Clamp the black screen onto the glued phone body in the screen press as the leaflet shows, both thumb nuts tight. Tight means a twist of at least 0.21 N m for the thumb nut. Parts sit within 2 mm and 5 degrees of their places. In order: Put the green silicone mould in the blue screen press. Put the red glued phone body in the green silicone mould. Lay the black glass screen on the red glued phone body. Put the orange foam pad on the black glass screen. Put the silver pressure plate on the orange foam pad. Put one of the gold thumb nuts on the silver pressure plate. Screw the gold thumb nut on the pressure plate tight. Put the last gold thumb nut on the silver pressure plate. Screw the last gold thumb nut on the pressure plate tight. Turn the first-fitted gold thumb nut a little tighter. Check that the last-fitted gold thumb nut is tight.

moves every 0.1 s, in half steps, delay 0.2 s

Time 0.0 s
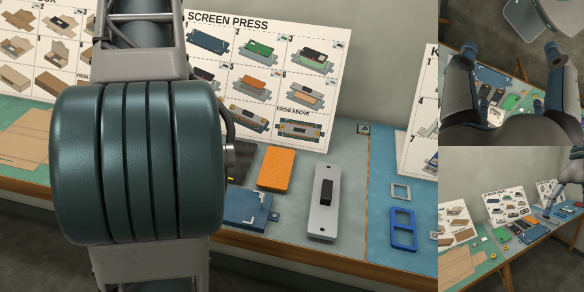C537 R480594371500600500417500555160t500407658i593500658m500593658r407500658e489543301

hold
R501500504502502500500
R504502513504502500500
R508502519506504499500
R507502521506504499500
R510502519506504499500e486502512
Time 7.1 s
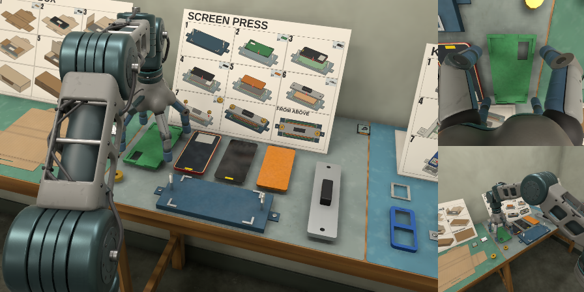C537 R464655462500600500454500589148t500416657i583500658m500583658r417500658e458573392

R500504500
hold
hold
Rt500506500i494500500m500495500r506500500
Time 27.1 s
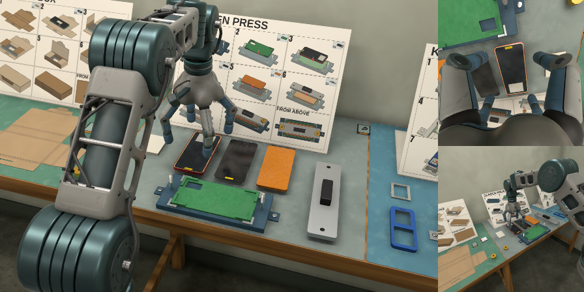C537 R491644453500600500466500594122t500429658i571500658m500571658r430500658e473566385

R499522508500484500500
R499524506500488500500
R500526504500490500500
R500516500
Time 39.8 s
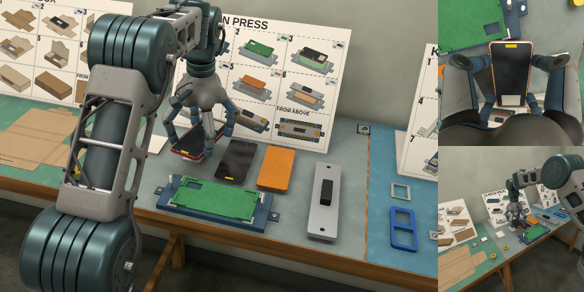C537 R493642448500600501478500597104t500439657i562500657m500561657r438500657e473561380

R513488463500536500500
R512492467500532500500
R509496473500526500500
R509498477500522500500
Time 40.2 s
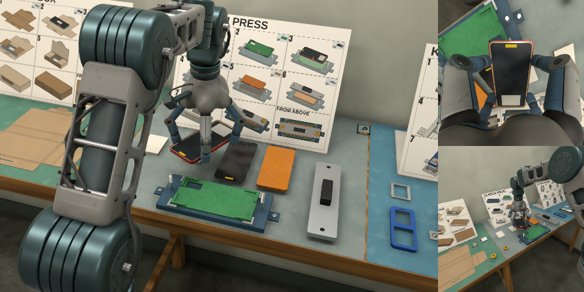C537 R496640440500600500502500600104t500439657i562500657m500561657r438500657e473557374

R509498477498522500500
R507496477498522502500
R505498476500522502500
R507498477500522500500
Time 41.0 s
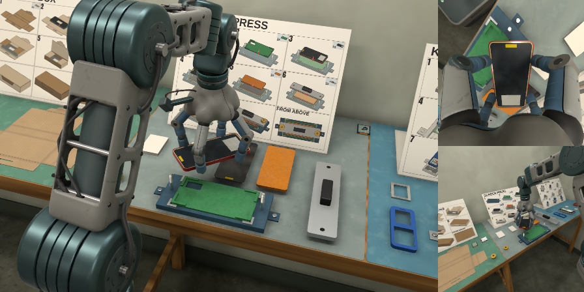C537 R499640429500600500541500591103t500439657i562500657m500561657r438500657e473552367

R507500461498536500500
R507502459500536500500
R503502460500538500500
R500502464500536500500
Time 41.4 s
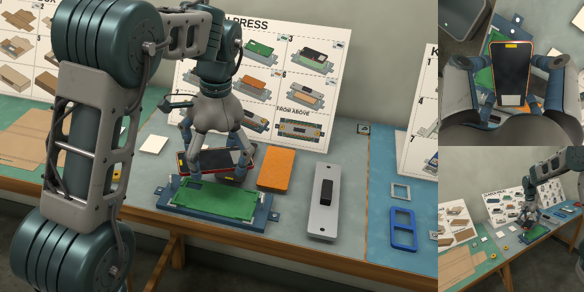C537 R501640422500600500562500578103t500439657i562500657m500561657r438500657e470549362

R502502468498532500500
R503504474498528500500
R504506480500526500500
R501510488500522500500
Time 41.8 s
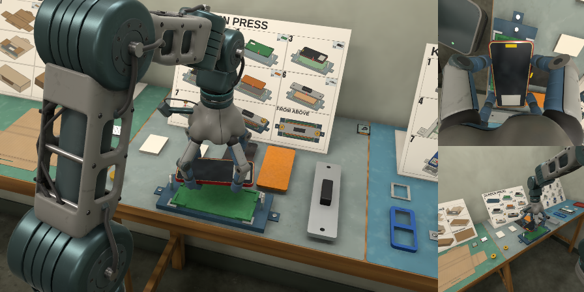C537 R501641415500600500580500561103t500439657i562500657m500561657r438500657e468547358

R501514494500516500500
R500524500500510500500
R500528500500508500500
R500528498
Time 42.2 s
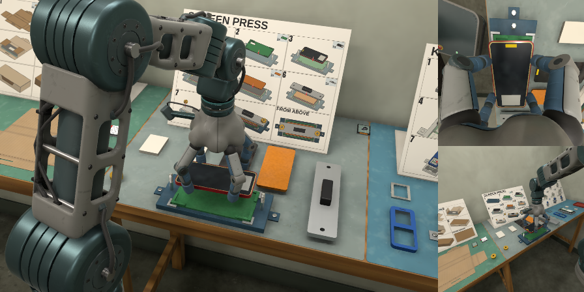C537 R501646413500600500587500549103t500439657i562500657m500561657r438500657e468548358

R500526498
R500524500
R500520502
R500514500
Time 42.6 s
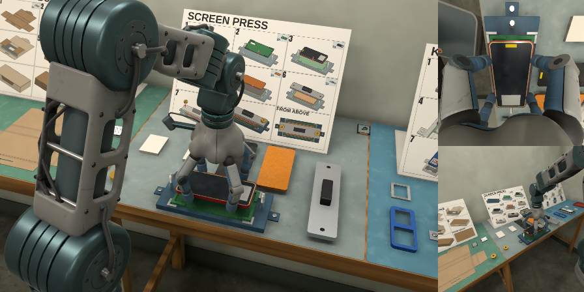C537 R501651413500600500588500548103t500439657i562500657m500561657r438500657e470549360

R500508500
hold
hold
hold
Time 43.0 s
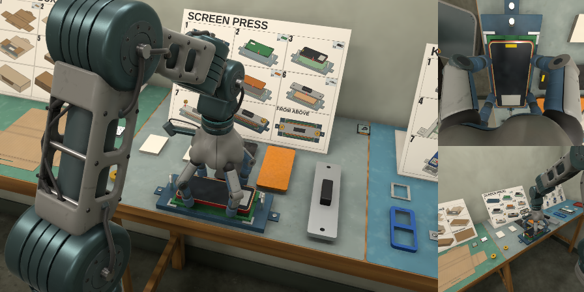C537 R501653414500600500588500548103t500439657i562500657m500561657r438500657e470549361

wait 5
R500502500
R498502500500502500500
R498504500
hold
R500502500
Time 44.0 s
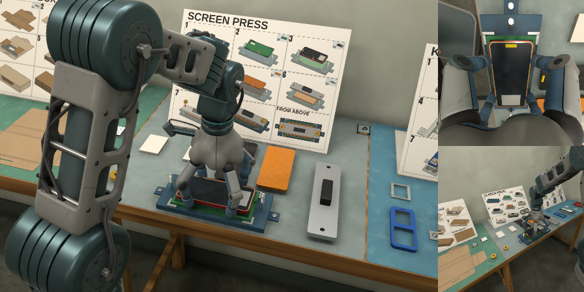C537 R501654414500600500588500547103t500439657i562500657m500561657r438500657e470549361

hold
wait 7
R500500500i476501497m501476497r524501497
R500502500i476501497m501476497r524501497
Ri476501497m501476497r524501497
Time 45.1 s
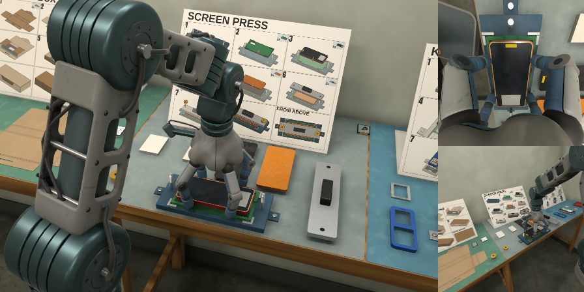C537 R501654414500600500588500547103t500439657i562500657m500561657r438500657e470550362

Ri476501497m501476497r524501497
Ri476501497m501476497r524501497
Ri476501497m501476497r524501497
Ri476501497m501476497r524501497
Ri476501497m501476497r524501497
Ri476501497m501476497r524501497
Ri476501497m501476497r524501497
Ri476501497m501476497r524501497
Ri476501497m501476497r524501497
Ri476501497m501476497r524501497
R500500500i476501497m501476497r524501497
Ri476501497m501476497r524501497
Rt500513500i477501498m501478498r522501498
Rt500512499i479502498m501480498r520502498
Rt500509500i484501499m501484499r516501499
Rt500504500i494500500m500494500r506500500
Rt500499500i501500500m500501500r499500500
Rt500497500i503500500m500503500r497500500
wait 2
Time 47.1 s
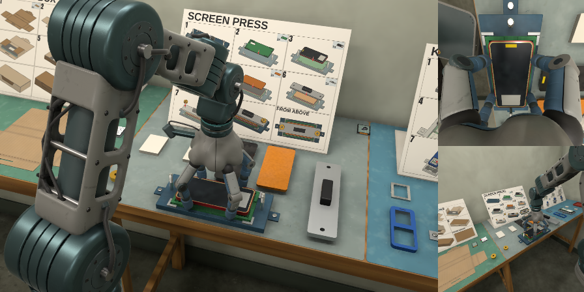C537 R501654414500600500588500547107t500437657i563500657m500563658r437500657e470550362

Rt500495500i505500500m500505500r495500500
Rt500492500i508500500m500507500r494500500
Rt500492500i508500500m500505500r495500500
Ri504500500
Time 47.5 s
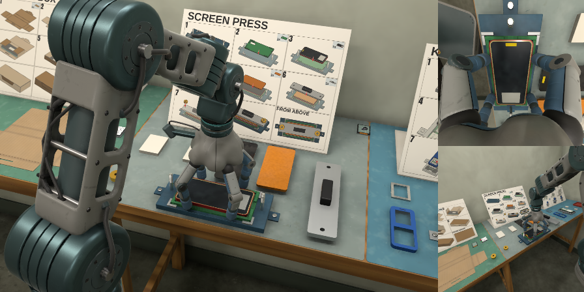C537 R501654414500600500588500547114t500434657i566500658m500567658r433500657e470550362

Rt500500499i500500499
Rt500502500i499500500
Ri499500500
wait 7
Rt500510500i490500500m500491500r510500500
Rt500503500i495500500m500496500r504500500
Rt500503500i494500500m500495500r506500500
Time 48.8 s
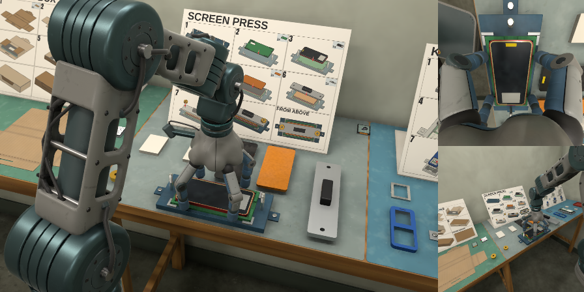C537 R501654414500600500588500547121t500430657i571500657m500570658r430500657e470550362

Rt500503500i494500500m500494500r506500500
Rt500504500
Rt500504500i495500500
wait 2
R500502498
R502502498
hold
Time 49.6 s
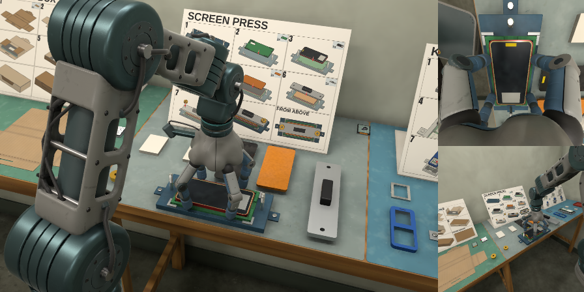C537 R501654414500600500588500547107t500437657i564500657m500563658r437500658e470550362

R504502500
hold
hold
hold
hold
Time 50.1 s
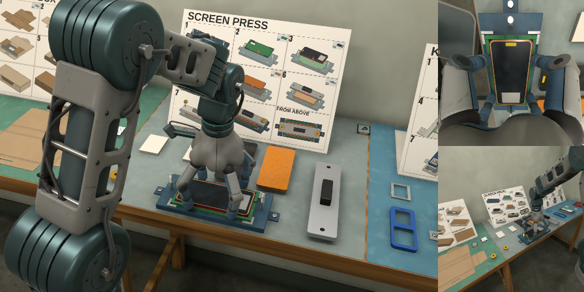C537 R502654414500600500588500547110t500435657i565500657m500564658r436500657e471550362

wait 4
Rt500501500i498500500m500498500r502500500
Rt500501500i499500500m500499500r501500500
Rt500498500i502500500m500502500r498500500
Rt500496500i504500500m500504500r496500500
Rt500496500i504500500m500504500r496500500
hold
Rm500504500r496500500
Rm500504500r496500500
Rt500499500r495500500
Rm500504500r495500500
Rm500504500r495500500
Rt500498500r494500500
hold
R502500498
R500490498r494500499
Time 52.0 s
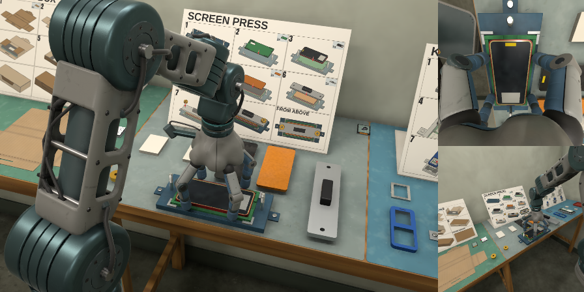C537 R502654414500600500588500547118t500432658i567500657m500569658r433500658e471550362

R500478500
R498470502t500501500i501500500m500500499r500500499
R498470502m500499500r503500500
R500472502500496500500r504500500
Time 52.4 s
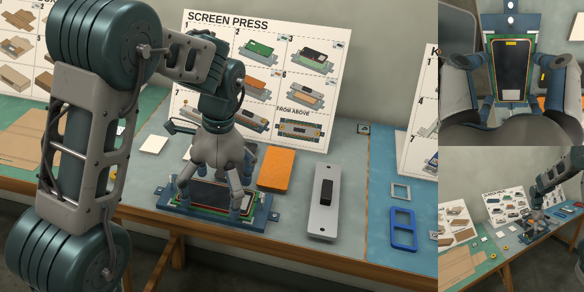C537 R502651414500600500588500547119t500431658i567500657m500569658r428500657e470549360

R502472502500490500500m500499500
R501474504500484500500
R501476504500478500500
R505482509500474500500
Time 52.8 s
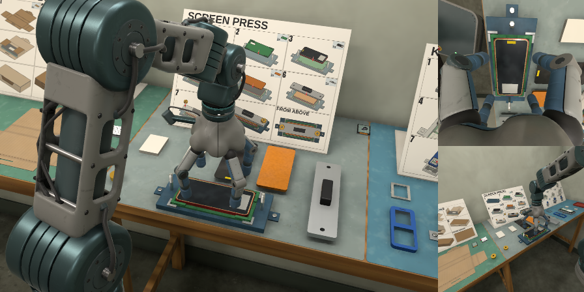C537 R502645414500600500585500553117t500432658i568500657m500568657r431500657e469548358

R507490511500472500500
R506498517500470500500
R505498523500468500500
R508498529500464500500
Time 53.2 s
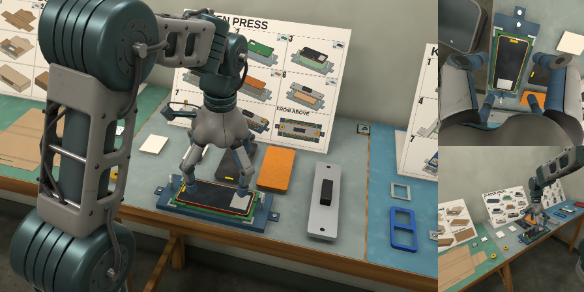C537 R503642417500600500572500570117t500432658i568500657m500568657r432500657e470548359

R512500534500462500500
R512500530500468500500
R511500524500476500500
R507500521500480500500
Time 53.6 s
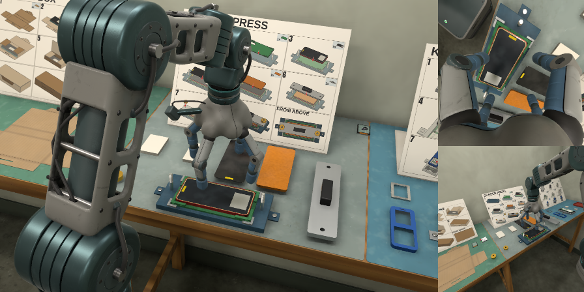C537 R505642423500600500551500586117t500432658i568500657m500568657r432500657e474551363

R505500521500480500500
R507500525500474500500
R512500532502468500500
R514502534500464500500
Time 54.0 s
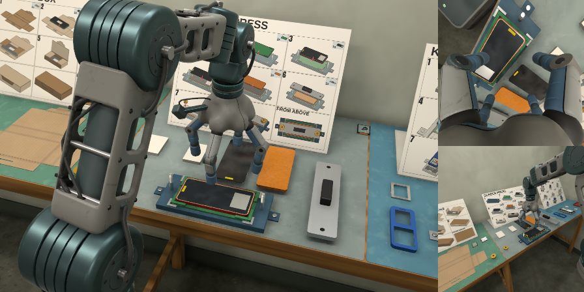C537 R506642428500600500535500593117t500432658i568500657m500568657r432500657e476553367

R512502534500464500500
R512502536502464500500
R514504536502462500500
R513508538500462500500
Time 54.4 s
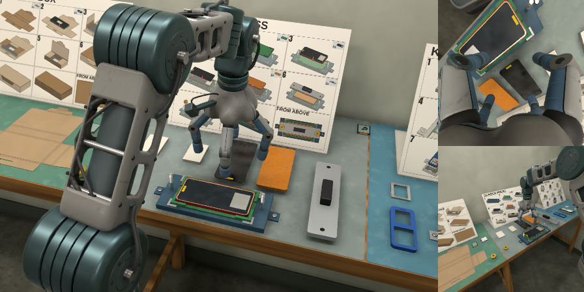C537 R509642435500600500509500600117t500432658i568500657m500568657r432500657e480558373

R512512536500462500500
R510514533502464500500
R510512530502466498500
R507514523500470498500
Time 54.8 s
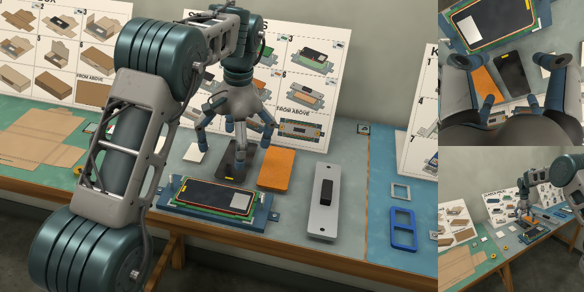C537 R512644443499600500481500598117t500432658i568500657m500568657r432500657e484564379

R506516519500474500500
R504518515502476500500
R503520510502478500500
R503520506500484500500
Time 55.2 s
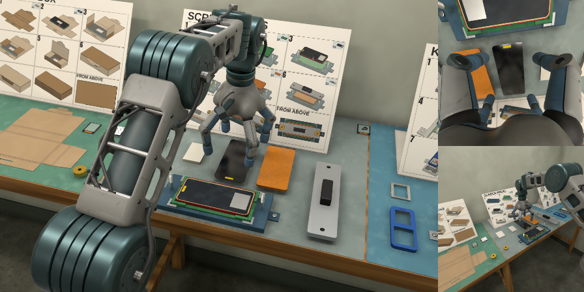C537 R513648447500600500460500592117t500432658i568500657m500568657r432500657e485569382

R503520504500490500500
R502516502
R500514500
hold
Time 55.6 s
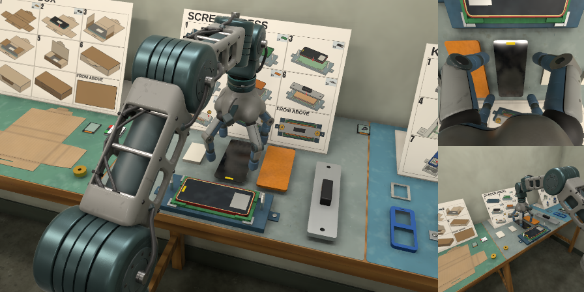C537 R514652449500600500452500588117t500432658i568500657m500568657r432500657e486571384

hold
hold
R500500500
hold
hold
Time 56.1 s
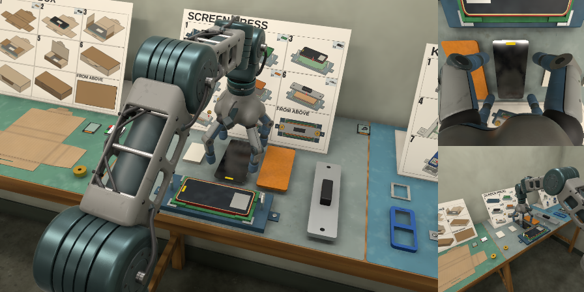C537 R514653449500600500453500588117t500432658i568500657m500568657r432500657e486572384

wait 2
R500506498
R500512498
R500514498
R500514500500498500500
R500514500
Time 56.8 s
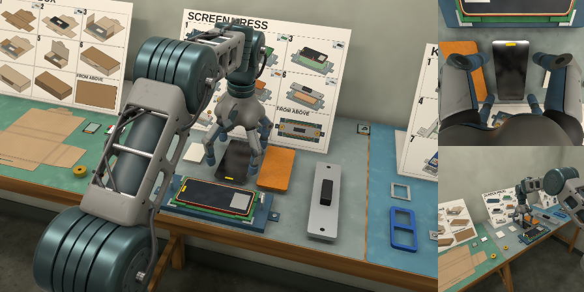C537 R514655448500600500453500588117t500432658i568500657m500568657r432500657e487572384

R498514500
R498510500
R500506500
R500504500
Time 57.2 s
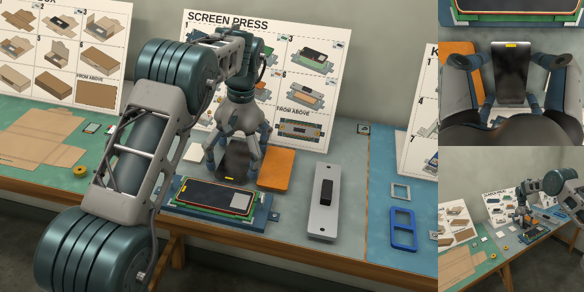C537 R513658448500600500452500588117t500432658i568500657m500568657r432500657e487573385

R502504500
R502504500
R500504500
R500504498
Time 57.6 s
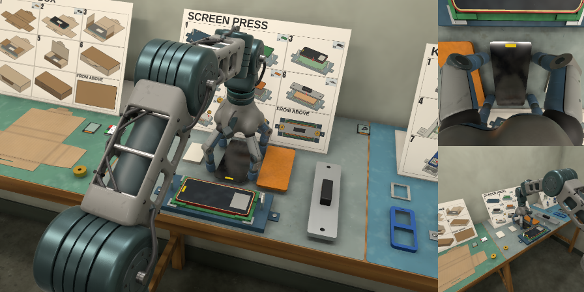C537 R514659448500600500452500588117t500432658i568500657m500568657r432500657e487573385

hold
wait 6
Rt500505500i495500500m500495500r506500500
Rt500512500i488500500m500487500r513500500
Ri488500500r513500500
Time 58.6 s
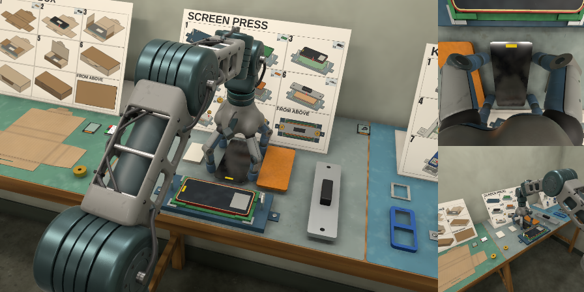C537 R514659448500600500452500588117t500432657i567500657m500568657r433500657e487573385

Rt500501500i499500500m500498500r502500500
Rt500504500i492500500m500493500r507500500
Rt500510499i483500499m500484499r516500499
Rt500515498i476500497m500477497r524500497
R500502500
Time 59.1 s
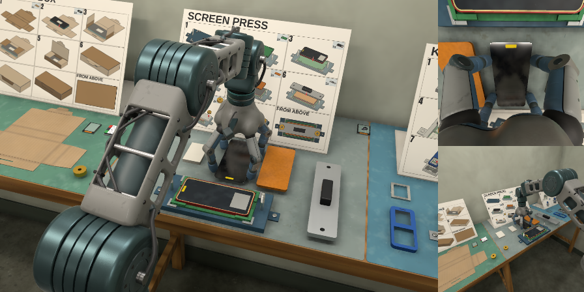C537 R514659448500600500452500588102t500440657i560500658m500561657r440500657e487573385

R500500500t500512499
R500496500r520500497
R500494500i478500497m500479498
R500492500
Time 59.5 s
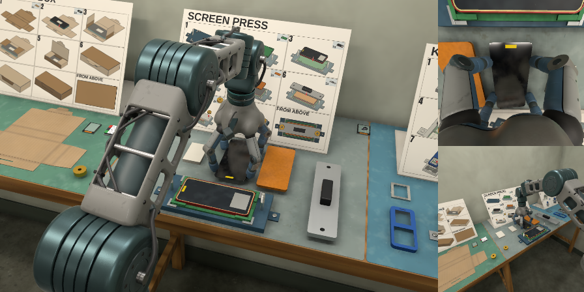C537 R514659448500600500452500588098t500442657i559500657m500559657r443500657e487573385

R500492500
R500492500
hold
hold
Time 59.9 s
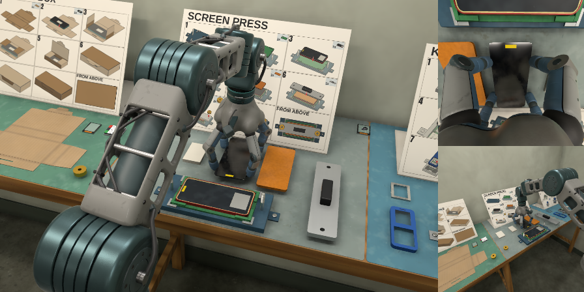C537 R514657448500600500452500588098t500442657i559500658m500559657r443500657e487572384

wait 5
Rm501479498
R500498500m501479498
R500494498m501479497
R500490498m502479497
R500488500m502479497
R498488500m502479497
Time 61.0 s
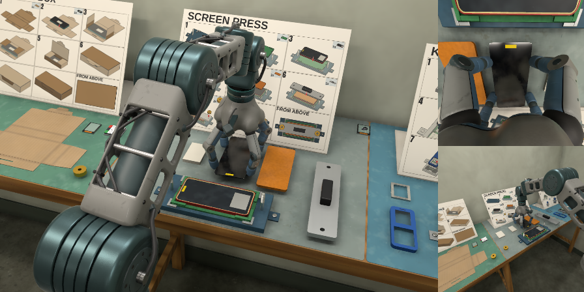C537 R514656448500600500452500588098t500442657i559500658m500559658r443500657e487572384

R498488500m502479497
R498488498m502479497
R500490498m502479497
R500492498m502479497
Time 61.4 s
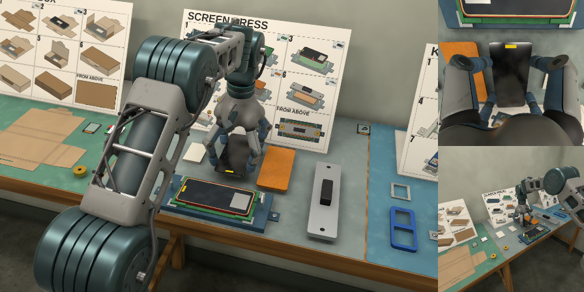C537 R513654448500600500452500588098t500442657i559500658m500559658r443500657e486571383

Rm502479497
Rm502479497
Rm502479497
Rm502479497
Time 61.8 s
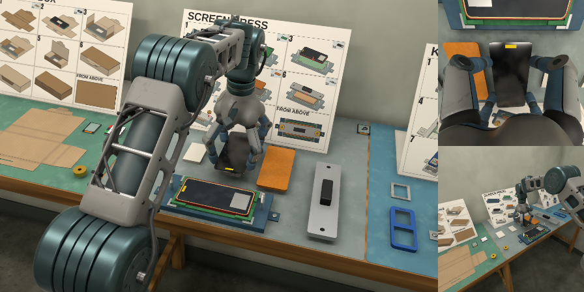C537 R513652448500600500452500588098t500442657i559500658m500559658r443500657e486570383

Rm502479497
Rm503479497
Rm503479497
Rm503479497
Rm503479497
R500496500m503479497
R498488498500504500500m503479497
R499482496500508500500m503479497
R499482494500510500500m503479497
R499484492500512500500m503479497
R498486488500516500500m503479497
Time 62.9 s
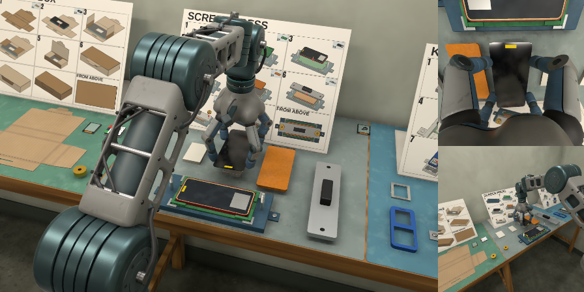C537 R513650447500600500455500589098t500442657i559500658m500559658r443500657e486569382

R496488485500518500500m503479497
R494488483500522500500m504479497
R492490481500526500500m504479497
R493492479500530500500m504479497
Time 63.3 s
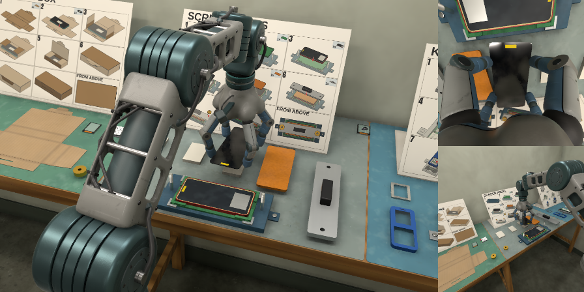C537 R512647445500600500467500594098t500442657i559500658m500559658r443500657e484565379

R492494481498532500500m504479497
R494494483498528500500m504479497
R494494485500522500500m504479497
R496496485500520500500m504479497
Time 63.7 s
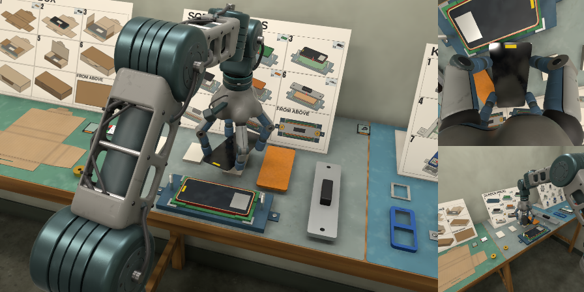C537 R511645440500600500489500599098t500442657i559500658m500559658r443500657e482561376

R496496485500520500500m504479497
R496498487500520502500m504479497
R496498485500520502500m504479497r519501498
R496498485498520500500m504479497
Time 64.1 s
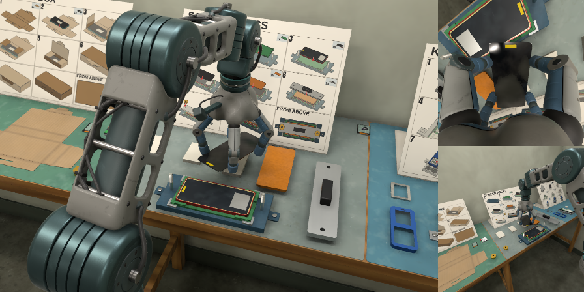C537 R510645437500600500504500600098t500442657i559500658m500559658r443500657e481559374

R494498483498522500500m504479497
R493498479500528500500m504479497
R491498473500534500500m504479497
R488498470500536500500m504479497
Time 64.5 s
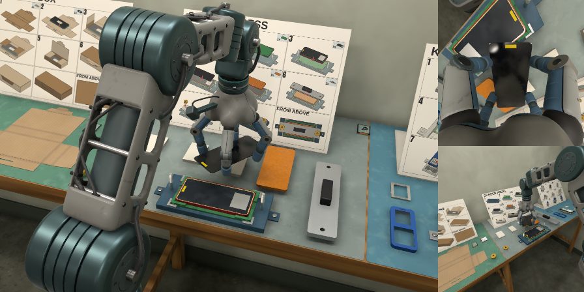C537 R509644434500600499521501598098t500442657i559500658m500559658r443500657e479557371

R488500468500536500500m504479497
R488502468500536500500m504479497
R488502468500536500500i478501497m504479497
R488502468498536500500i478501497m504479497
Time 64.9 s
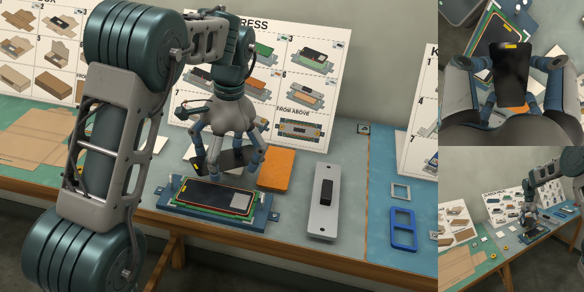C537 R506644427500600500546500589098t500442657i559500658m500559658r443500657e476553366

R490502468498536500500i478501497m504479497
R488502470500534500500i479501497m504479497
R487504472500532500500i479501497m504479497r518501498
R491504477500528500500m504479497r518501498
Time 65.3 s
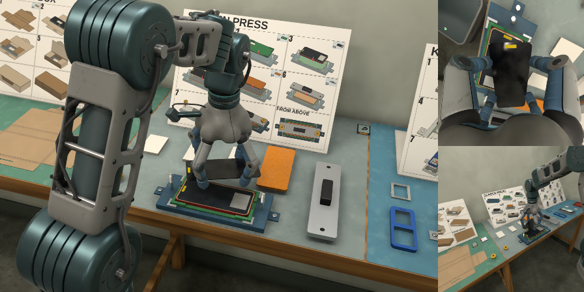C537 R504645421500600500569500573098t500442657i559500658m500559658r443500657e472550362

R493506479500526502500i478501497m504479497r518501498
R494506481500522502500i478501497m504479497r518501498
R496508485500518500500i478501497m505479497r518501498
R497514490498514500500i479501497m505479497r518501498
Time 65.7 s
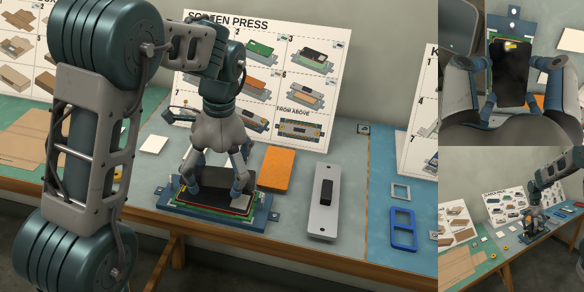C537 R502646416500600500582500557098t500442657i559500658m500559658r443500657e470548359

R499518494498512500500i479501497m505479497r518501498
R500518496500508500500i479501497m505479497r518501498
R498516498i479501497m505479497r518501498
R498514500i479501497m505479497r518501498
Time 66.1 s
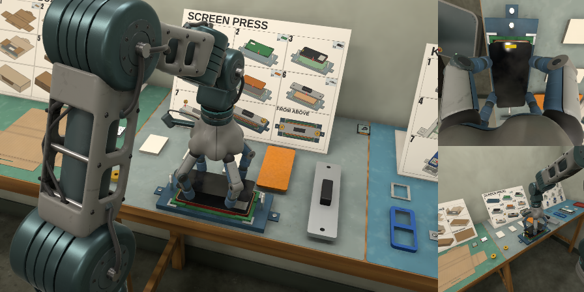C537 R501650414500600499588500547098t500442657i559500658m500559658r443500657e470548360

R500512500i479501497m505479497r518501498
R500508498i479501497m505479497r518501498
R500506498i479501497m505479497r518501498
Ri479501497m505479497r518501498
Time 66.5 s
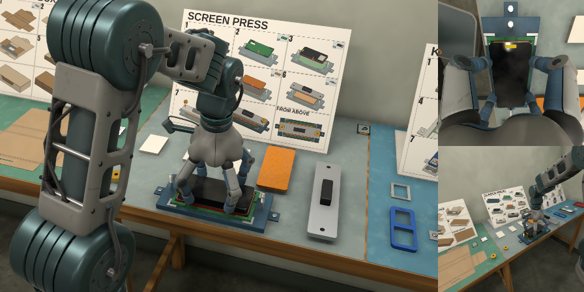C537 R501652414500600500588500547098t500442657i559500658m500559658r443500657e471549360

Ri479501497m505479497r518501498
Ri479501497m505479497r518501498
Ri479501497m505479497r518501498
Ri479501497m505479497r518501498
Ri479501497m505479497r518501498
Ri479501497m505479497r518501498
Ri479501497m505479497
Ri479501497m505479497
Ri479501497m505479497r517501498
R500502500i479501497m505479497r517501498
Ri479501497m505479497r517501498
R500502502i479501497m505479497r517501498
